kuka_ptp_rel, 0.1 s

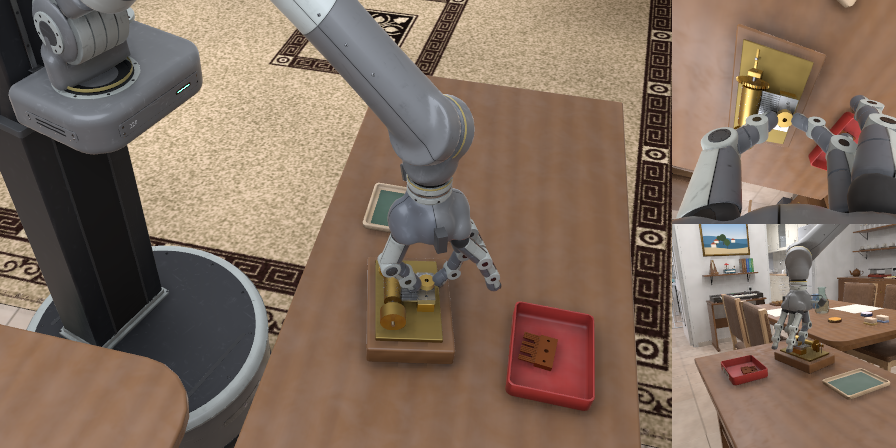R joints 7 44 9 86 -19 55 -56, 711 3 92, 5 5 -100, 73 68 7, 17, tips 0 -20 175, 30 95 176, 0 20 178, -30 95 176. Torso joints 730. Camera 977 -684 898, -38 61 -69, 85 53 0

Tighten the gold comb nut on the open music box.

PTP_REL {A1 -0.36, A2 -0.10, A3 -0.50, A4 0.12, A5 0.40, A6 -0.19, A7 1.80}
GRIP(2.0)
